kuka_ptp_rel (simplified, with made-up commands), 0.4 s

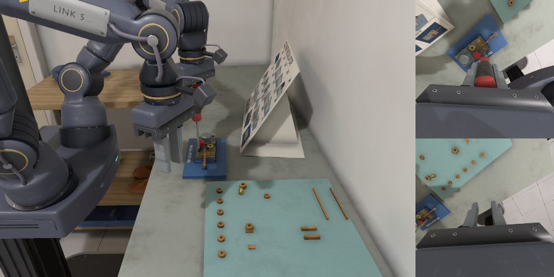R joints -23 10 -25 101 -17 70 33, 408 -276 1046, 0 0 -100, -49 -87 0, 26. L joints -4 39 44 89 -41 80 15, 436 16 1033, 0 0 -100, -68 -73 0, 29. Torso joints 504. Base. Camera 498 -761 1350, -4 88 -47, 100 2 -4

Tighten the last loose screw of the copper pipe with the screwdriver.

L: PTP_REL {A1 5.31, A2 4.01, A3 9.58, A4 -0.14, A5 -5.90, A6 3.87, A7 -45.30}
L: GRIP(1.4)
